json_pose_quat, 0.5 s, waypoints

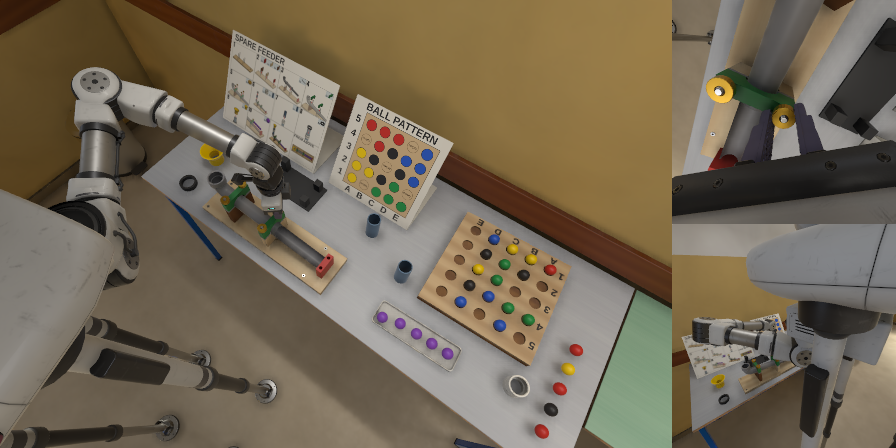R 577 -153 880, 0 0 -100, 91 42 0, 24. Base. Camera 176 -497 1770, 42 18 -89, 37 -93 -1
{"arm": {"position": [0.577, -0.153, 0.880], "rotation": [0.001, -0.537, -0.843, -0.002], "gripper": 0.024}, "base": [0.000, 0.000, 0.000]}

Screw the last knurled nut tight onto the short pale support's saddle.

{"arm": {"position": [0.577, -0.154, 0.880], "rotation": [0.000, -0.561, -0.828, -0.002], "gripper": 0.036}}
